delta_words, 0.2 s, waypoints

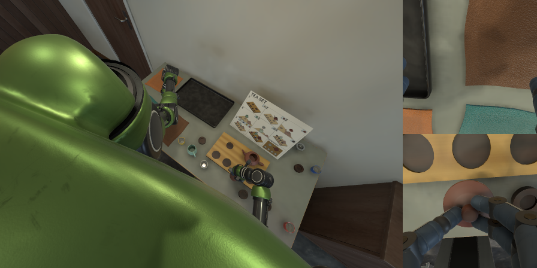R 203 847 117, 0 100 0, 80 0 -59, 7, tips 0 -15 145, 12 10 147, -12 8 146. L -223 826 625, 0 100 0, -61 0 -80, 126, tips 0 75 145, 12 -74 147, -12 -74 147. Base. Head 37 65. Camera 967, 0 91 42, 100 0 0

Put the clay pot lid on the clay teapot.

R right 53 up 24 away 45 ccw 2 close 7t500509497i500491496m500494498 L right 1 tipaway 0 B500500500
